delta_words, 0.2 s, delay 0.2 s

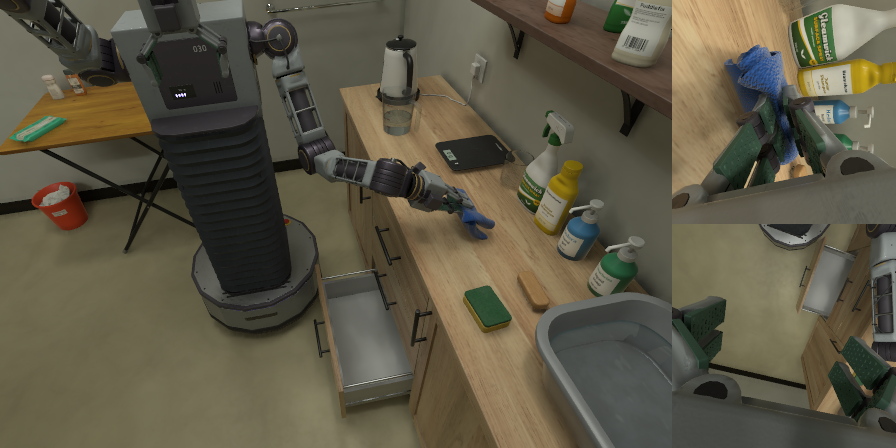R -286 282 706, 0 100 0, 98 0 18, 112. L 285 660 742, 85 51 15, 50 -86 10, 10. Camera 1578, -4 69 72, 100 6 0

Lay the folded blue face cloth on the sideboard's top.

R left 1 tipaway 0 L left 49 down 43 near 9 tipright 1 close 4
